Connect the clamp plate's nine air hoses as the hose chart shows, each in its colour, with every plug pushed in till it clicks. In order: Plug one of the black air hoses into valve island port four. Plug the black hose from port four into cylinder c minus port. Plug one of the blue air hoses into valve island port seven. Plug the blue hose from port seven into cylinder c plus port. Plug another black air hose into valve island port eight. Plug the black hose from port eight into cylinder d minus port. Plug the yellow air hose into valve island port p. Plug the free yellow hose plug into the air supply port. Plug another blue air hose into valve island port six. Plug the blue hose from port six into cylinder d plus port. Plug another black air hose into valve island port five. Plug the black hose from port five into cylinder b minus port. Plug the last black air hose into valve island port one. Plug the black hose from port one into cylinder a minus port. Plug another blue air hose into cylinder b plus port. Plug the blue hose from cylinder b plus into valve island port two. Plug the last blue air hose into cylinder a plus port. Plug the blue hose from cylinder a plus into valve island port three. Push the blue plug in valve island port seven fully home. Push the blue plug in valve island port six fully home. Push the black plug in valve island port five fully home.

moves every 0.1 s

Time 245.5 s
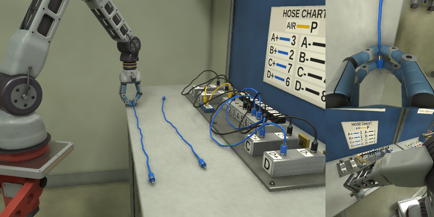C518 R463597563501600499405500469001t518491648i518509648m482514647r482487647e419469511

Rt500515493i500480490m500481493r500519492
Rt500515493i500479490m500481493r500519492
hold
Rm500482492
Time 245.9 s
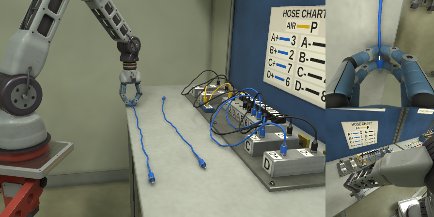C518 R463597563501600499405500469001t518492648i518509648m482513647r482487647e419469512

hold
R500497500
R502488500
R504476500499497497500
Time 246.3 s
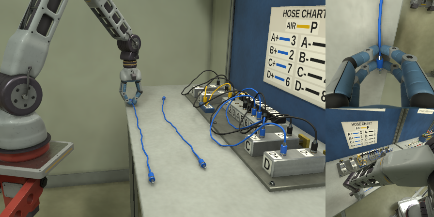C518 R464593563501600499405501469001t518492648i518509648m482513647r482487647e418468511

R505465500497492492500
R509459501494487486500
R516456502491483480500
R524459502488481477500
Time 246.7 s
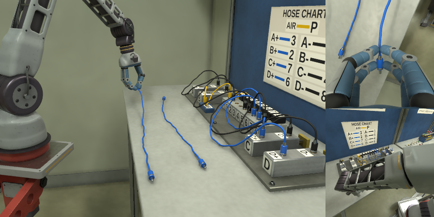C518 R470576563524597492415517450001t518492648i518509648m482512647r482487647e410463505

R531465502485481476500
R536473502482482475500
R538479503480483474500
R539482503480483474500
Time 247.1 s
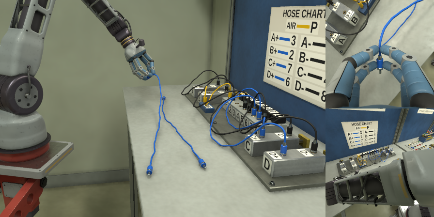C518 R486564564559578480440526425000t518492648i518508648m482512647r482487647e407464508

R540483502480484474500
R541483501480484473500
R543485501480484473500
R547487500480484473500
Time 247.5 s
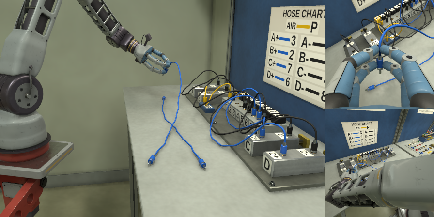C518 R504556564587544479468519407000t518492648i518508648m482512647r482487647e410467514

R553490499481484473500
R559495498482484475500
R564500496484485477500
R563510496489488482500
